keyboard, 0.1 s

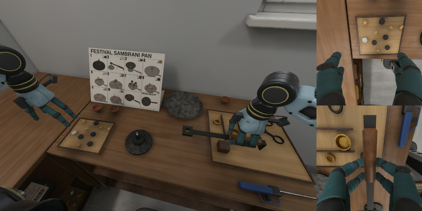R 283 402 236, 0 100 0, -19 0 -98, 17, tips 19 -15 130, 19 18 131, -19 18 131, -19 -15 130. L -383 356 297, 0 100 0, 98 0 -21, 112, tips 19 66 131, 19 -66 131, -19 -66 131, -19 66 131. Base. Head 12 45. Camera 522, 0 71 71, 100 0 0

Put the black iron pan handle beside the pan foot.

R> a17 w2 x15
